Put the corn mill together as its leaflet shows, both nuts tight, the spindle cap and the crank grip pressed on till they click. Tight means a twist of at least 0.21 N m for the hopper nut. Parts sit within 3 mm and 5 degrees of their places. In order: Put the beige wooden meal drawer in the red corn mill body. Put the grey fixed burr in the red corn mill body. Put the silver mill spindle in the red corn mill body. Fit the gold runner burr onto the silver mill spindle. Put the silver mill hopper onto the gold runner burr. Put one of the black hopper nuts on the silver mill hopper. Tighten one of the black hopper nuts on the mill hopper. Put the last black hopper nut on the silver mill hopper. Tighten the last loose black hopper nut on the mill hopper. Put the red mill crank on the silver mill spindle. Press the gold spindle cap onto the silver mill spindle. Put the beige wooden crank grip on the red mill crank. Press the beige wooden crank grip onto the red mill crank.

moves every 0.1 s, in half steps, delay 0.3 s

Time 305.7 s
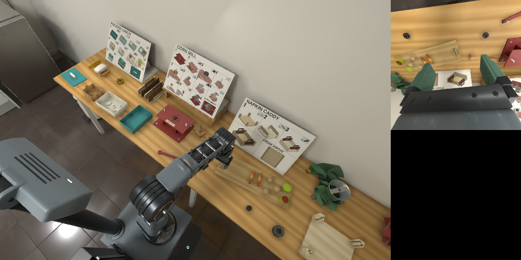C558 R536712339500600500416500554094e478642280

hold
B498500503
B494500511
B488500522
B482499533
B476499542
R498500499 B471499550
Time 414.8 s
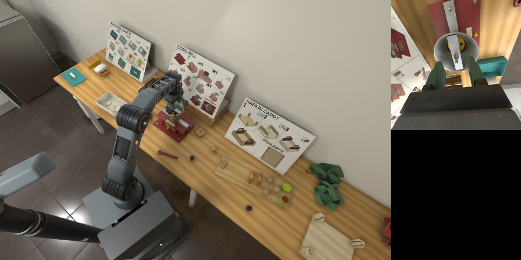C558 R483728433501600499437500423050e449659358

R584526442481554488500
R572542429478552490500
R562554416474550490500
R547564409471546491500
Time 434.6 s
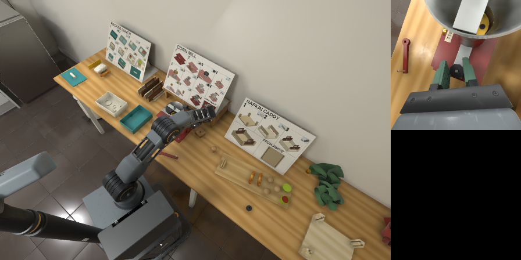C558 R497758419433573511517500599029e478682361

R500500500500502500500
R501500503500512500500
R501500503500524500500
R501500503500536500500
R502500505500546500500
R502500505500550500500
R503500503500550500500
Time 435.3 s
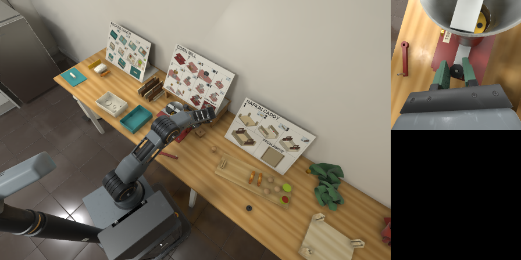C558 R497758420434573517525500597028e478680359

R505500504500550500500
R503500503500550500500
R503500503500544500500
R504500501500534500500
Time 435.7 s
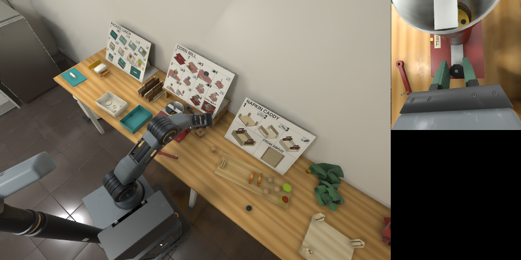C558 R498758420444573539557500583029e475673354

R504500501498528499500
R502500501498522499500
hold
hold
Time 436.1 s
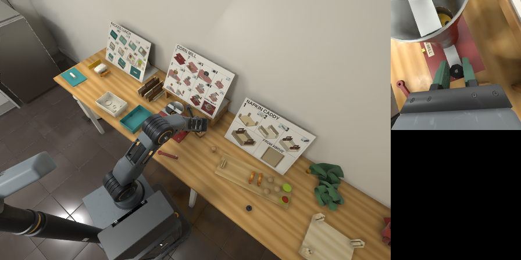C558 R498758421458573554579500561028e472667351

R500500500500504500514
R500500500500504500510
hold
hold
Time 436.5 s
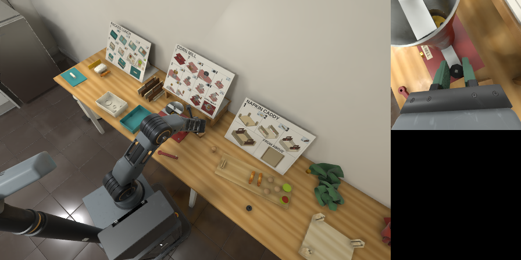C558 R498758421463573557584500555028e471665350

hold
hold
hold
hold
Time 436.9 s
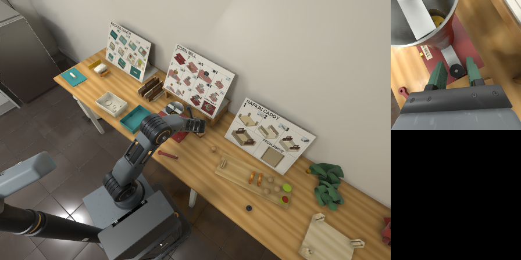C558 R498758421464573558584500554039e471665350

R505486491
R514474480
R524470466500492494500
R531474458499482487512
R539490453498470476500
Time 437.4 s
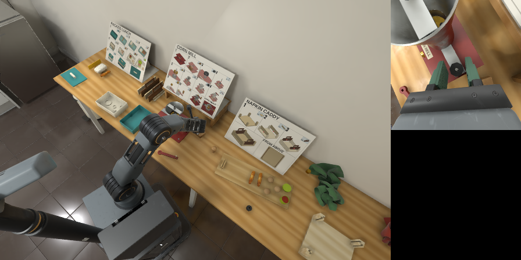C558 R499756420464573558585500553038e470664349

R543506448499458470500
R547514445496452466500
R549514444494450466500
R552514441493448467500
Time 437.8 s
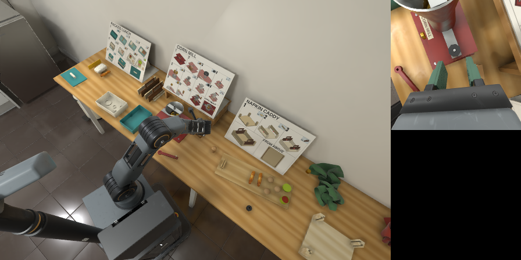C558 R505752412465577553577491564041e471662344

R556514438492448471500
R560514433491446473500
R563514430488446474500
R567514425485446477500
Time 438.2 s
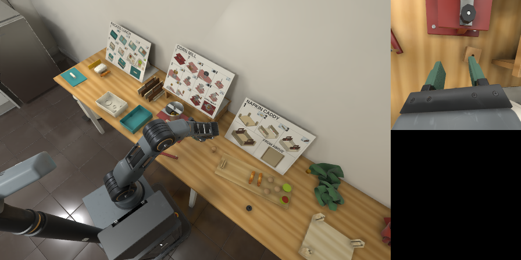C558 R518756397469588535538478590050e474663342

R570512422484446481500
R575512415480446484500
R580510408478444485500
R579508404476446489500
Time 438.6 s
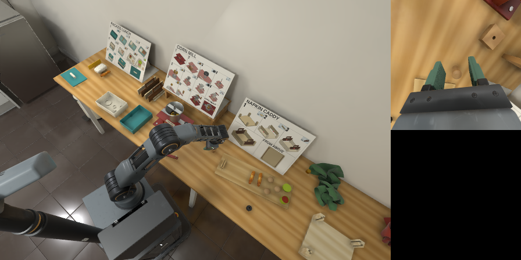C558 R532759381475596515495483599050e480667340

R577504399473448492500
R576502396472448496500
R573502397473450498500
R568502400472450500500
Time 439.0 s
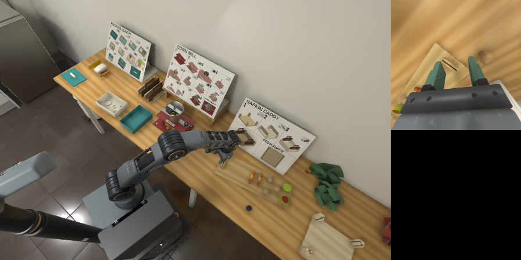C558 R549761360483598490455501589050e487673337

R565500401473448503500
R561500401474448507500
R558502402473450509500
R554506407474450512500
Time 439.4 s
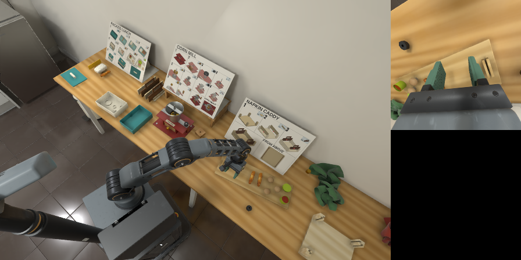C558 R565761338492593465424517563050e494680333

R551510410475448516500
R547510411475448521500
R543510414475450521500
R537514426478456519500
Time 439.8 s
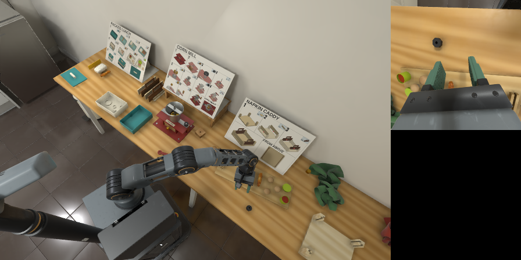C558 R576761319500586449407519531050e499687327

R526518443481466516500
R515524465488480510500
R507526488495490502500
R501518496
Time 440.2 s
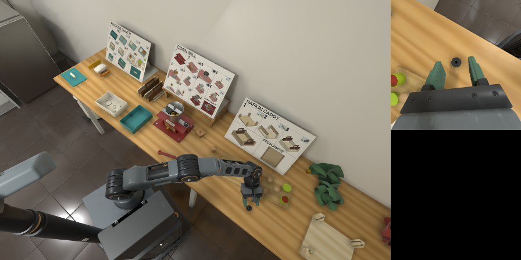C558 R586764299509575435401503490050e503694322

R500504500500500500500
hold
hold
hold
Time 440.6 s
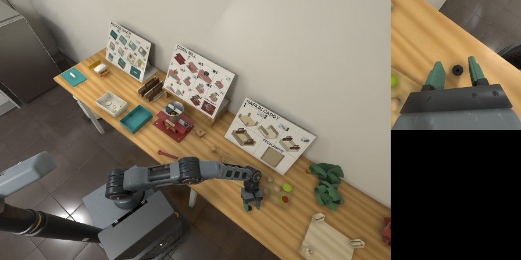C558 R587768296512573433401500483050e504698320

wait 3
R502518501
R502536501
R502544501
R500536500
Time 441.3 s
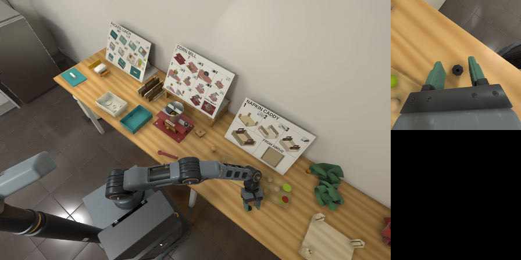C558 R587768296511573433401500483050e504698320

R500524500
hold
hold
R498498499500500500460
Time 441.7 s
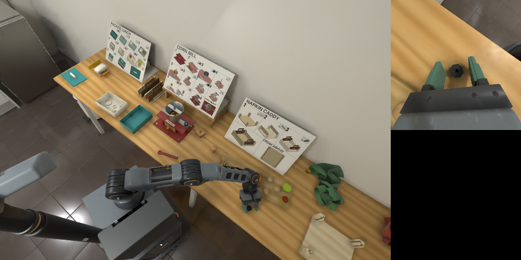C558 R588777296511573433401500483050e506704321

R500498500500500500460
R500500500500500500460
hold
R500500500500500500460
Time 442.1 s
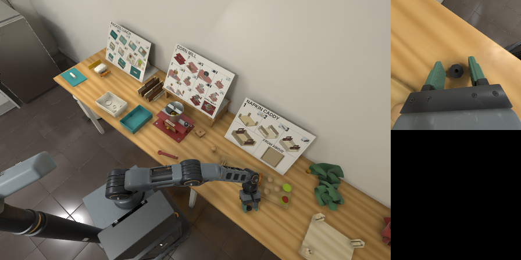C558 R588777296511573433401500483050e506704321

R500498500500500500467
hold
hold
R500498500
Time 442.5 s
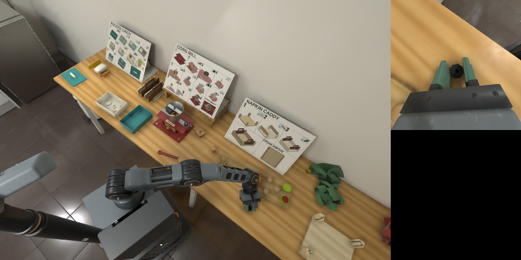C558 R588777296511573433401500483029e506704321

R500490500
R500476500
R498458499
R498448499
R498454499
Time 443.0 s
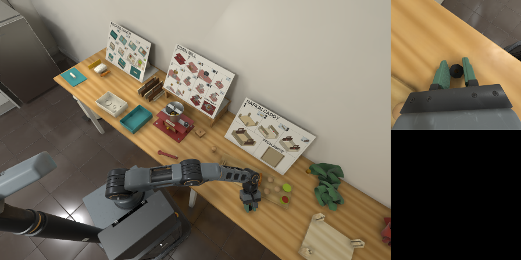C558 R588776296511573433401500483029e506704321

R500468500
R500484500
hold
hold
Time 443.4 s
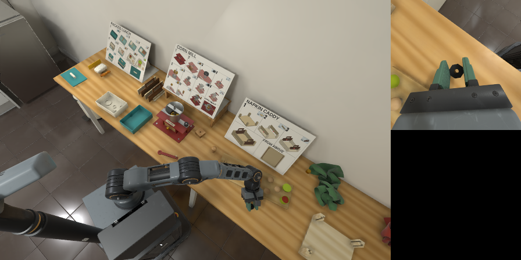C558 R587766296511573433401500483029e504697320

hold
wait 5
R502500501
hold
hold
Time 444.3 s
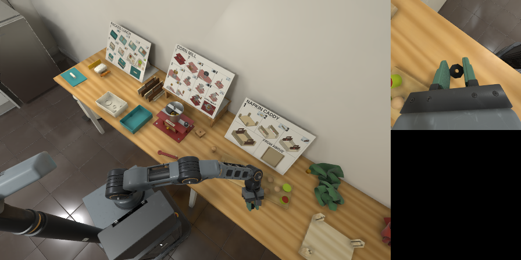C558 R587765296511573433401500483029e504696320

hold
R495496518499496502500
R491492540499492504500
R485484569497486507500
R479476595496482509500
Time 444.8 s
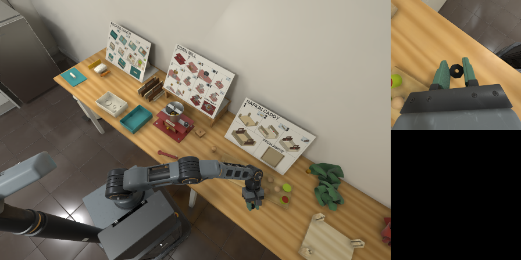C558 R588765296511573433401500483029e504697320

R471474609496478511500
R466474613493476512500
R460474611494476511500
R458472610495476509500
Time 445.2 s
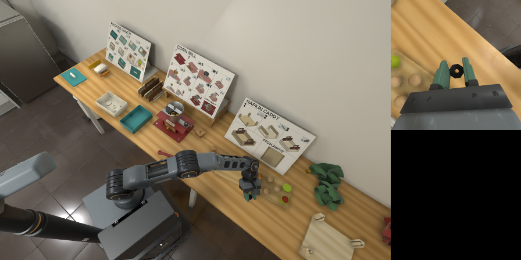C558 R585761310514572433404495474029e501692327

R457472608495476509500
R454470609495476507500
R453470608496474505500
R451468606497472503500
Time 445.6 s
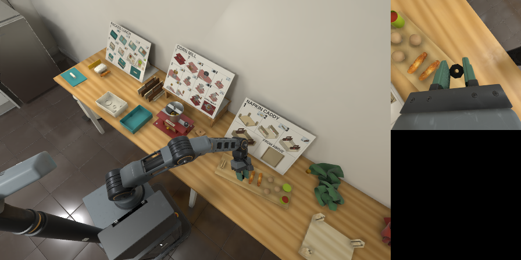C558 R576755335522571433411486457029e494685339

R450468603497472501500
R446468602498472499500
R445468601498472499500
R443466600499472497500
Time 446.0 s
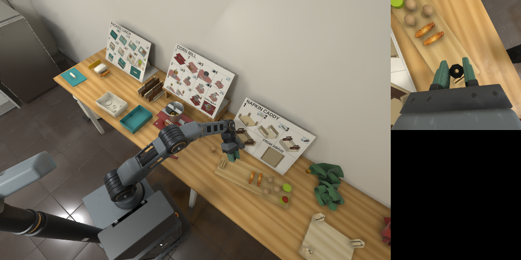C558 R566749359533569436422481440029e485679349

R440464601500470496500
R436466600501470496500
R432468596503470497500
R427472592503468497500
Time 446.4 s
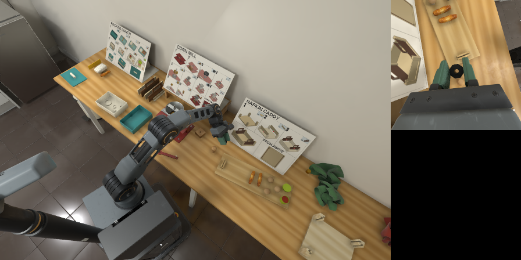C558 R554741381547568443437481425029e475674356

R421476590503466497500
R418478587505466498500
R414482581506466500500
R411484577506466502500
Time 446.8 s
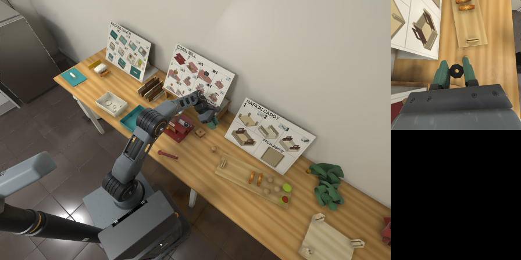C558 R539734403561567457456483412029e463669360

R405486575506464502500
R400488573507462503500
R395490567507462505500
R393492562507462505500
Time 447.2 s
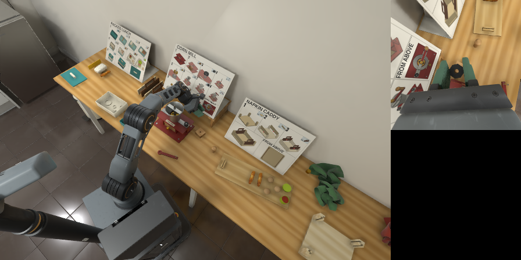C558 R520730421570568477480487403029e452664362

R391496557509460505500
R389498550508460507500
R394504541506464507500
R406518533504470506500
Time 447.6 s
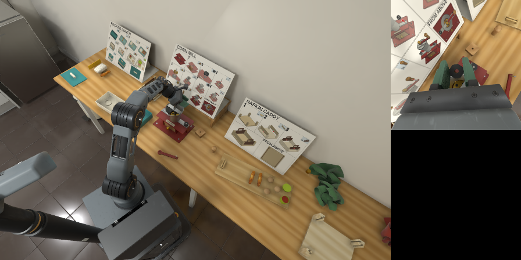C558 R497728437572570501509492401029e442660361

R425540523504476506500
R446560514503482503500
R469582508501490503500
R486590503501496503500
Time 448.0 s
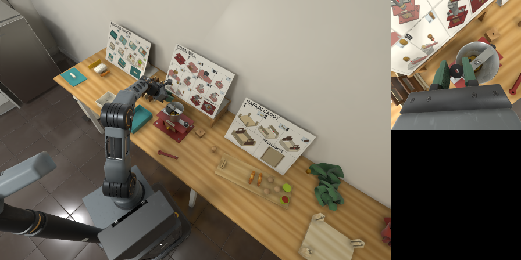C558 R474729446565572523536497407029e434657358

R497572501
R500546500
R501522498
hold
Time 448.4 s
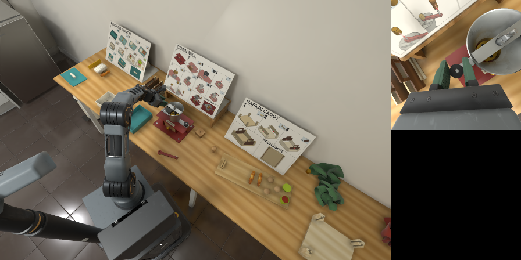C558 R466746448561573530544500410029e432661364

hold
hold
hold
hold
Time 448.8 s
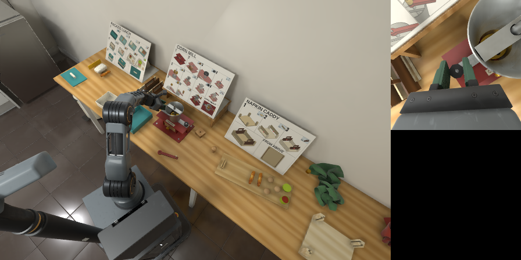C558 R466752448561573530544500410029e432663366

hold
R499508502501498498500
R499516502
R500520500
R500518500
R500512500
hold
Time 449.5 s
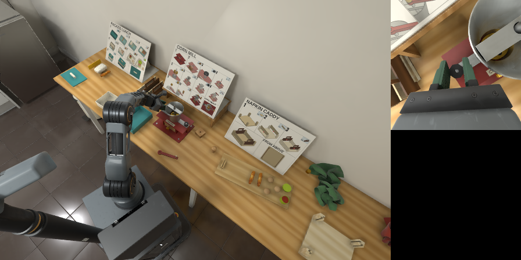C558 R466754448562573531545500411029e432664367

hold
hold
R500500500
R500504500
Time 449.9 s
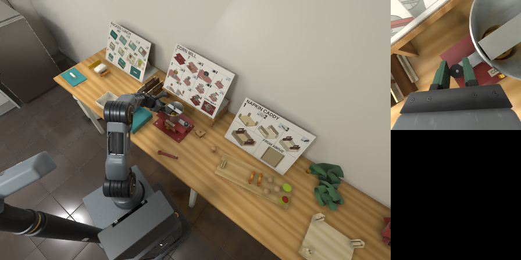C558 R466756448562573531545500411029e432665368

R500512500
R500512500500508500500
R501506498500524500500
R501500498500542500500
R501500496500560500500
R501502496500560500500
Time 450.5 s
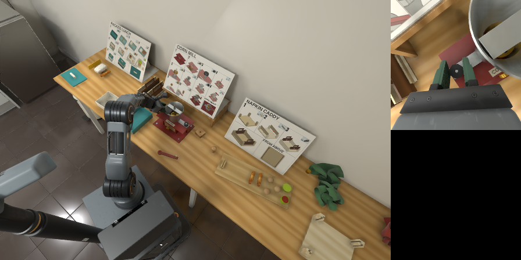C558 R466758448562572529543500410029e432666369

R500500496500550500500
R499502497500532500514
R500502500500514500505
R498502499
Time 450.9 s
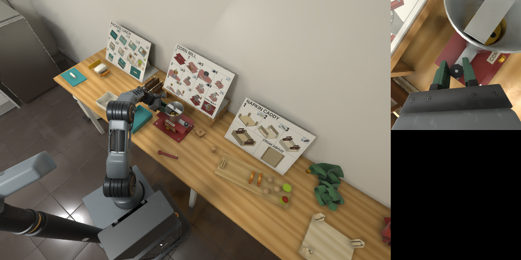C558 R466758447569573503505500400029e430674375

hold
hold
R502498501
hold
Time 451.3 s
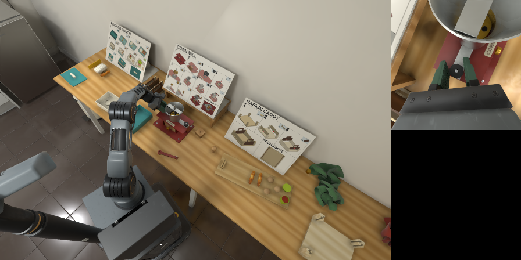C558 R466758447568573493490500401036e430678378

hold
hold
R501502496
R504502491
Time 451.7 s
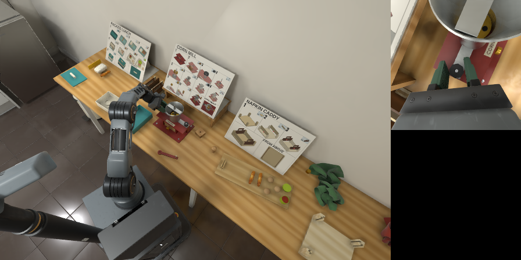C558 R466758447568573493490500400034e430678378

R519502490
R530502494
R525502503
R510502514
R488500515
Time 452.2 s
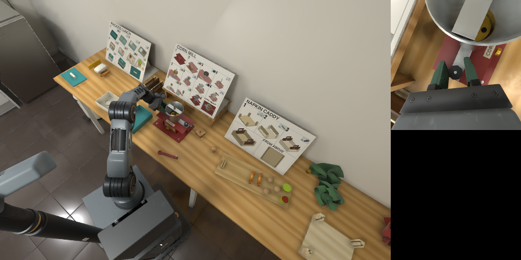C558 R467758446568573494491500400034e431677377

R473500509
R464500510
R462500509
R475500499
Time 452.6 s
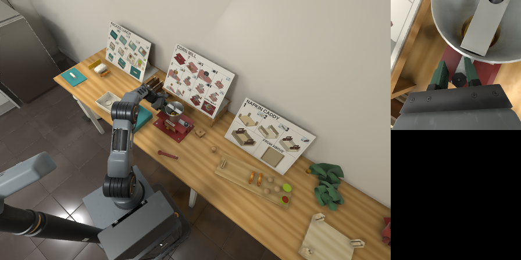C558 R470759447568573493490499401035e432679378

R489500489
R509500486
R526500493
R537500493
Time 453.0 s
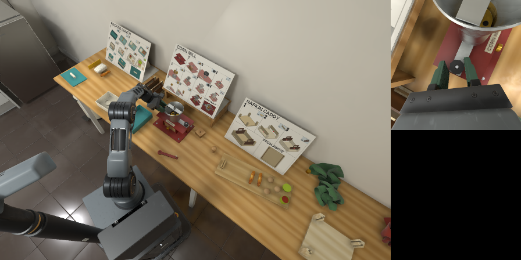C558 R463759447568573493490499400034e429679378

R537498493
R525498503
R508498512500500500500
R489500513
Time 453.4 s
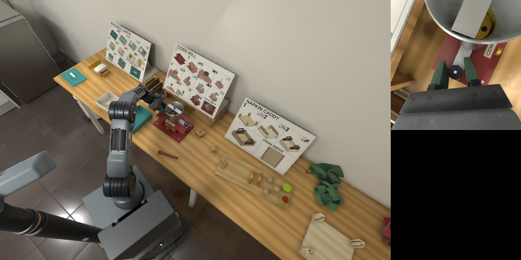C558 R467759446568573494491500400034e431677377

R473500509
R465500508
R463500507
R475500499
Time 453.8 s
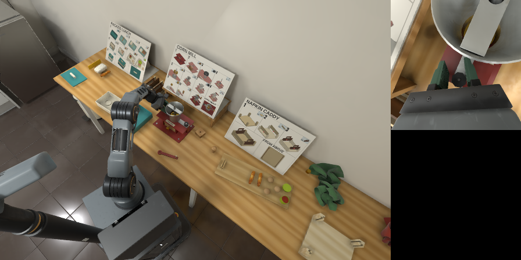C558 R470759447568573493490500400035e432678378

R489500489
R509500486
R527500491
R537500493
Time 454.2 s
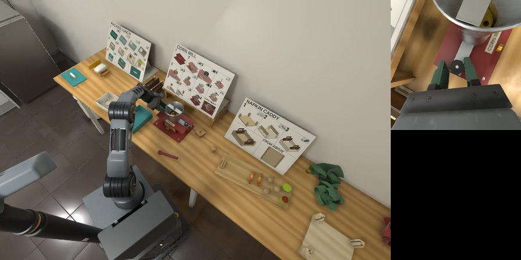C558 R463759447568573493491500400034e429678378

R536500495
R525500503
R508498512
R488498515
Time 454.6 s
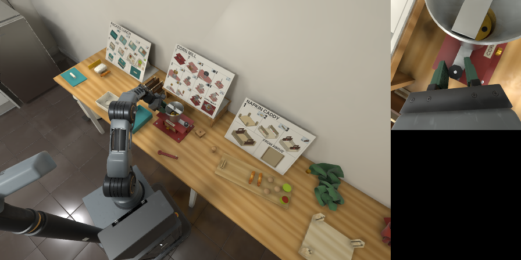C558 R466759446568573494491500400034e431677377

R473500509
R464500510
R463500507
R473500498
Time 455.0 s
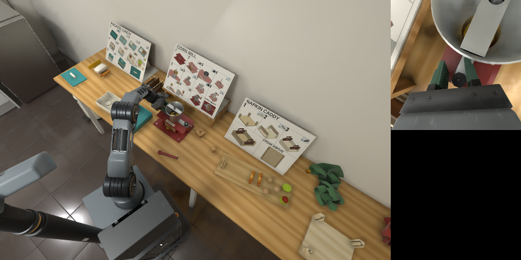C558 R470759447568573493490499400035e432678378

R489500489
R511500487
R529498492
R537498493
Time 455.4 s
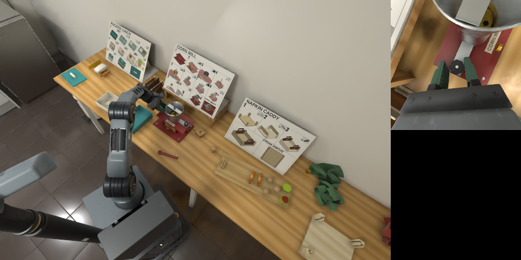C558 R463759447568573493491500400034e429678378

R536498495
R525498503
R508500514
R488500515
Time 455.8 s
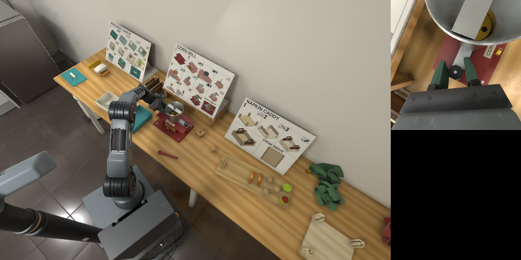C558 R467759446568573494491500400034e431677377

R475502510
R477502509
hold
R495502507
